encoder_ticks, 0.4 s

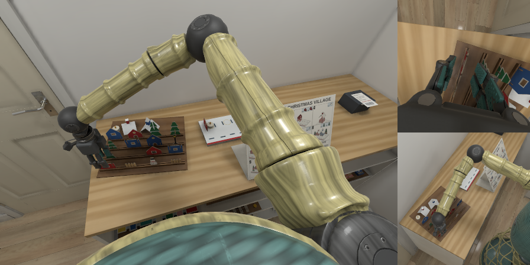R joints 102 7 62 96 100 63 11, 672 165 92, 0 0 -100, 95 -30 0, 45. Torso joints 745. Base. Head -24 49. Camera 122 -32 741, 61 -26 -75, -40 -92 0
3211,2133,2753,3140,3189,2766,2170,45,745,0,0,2048,1780,2600

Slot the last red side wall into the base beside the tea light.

3208,2131,2751,3139,3185,2763,2173,45,745,0,0,2048,1781,2600
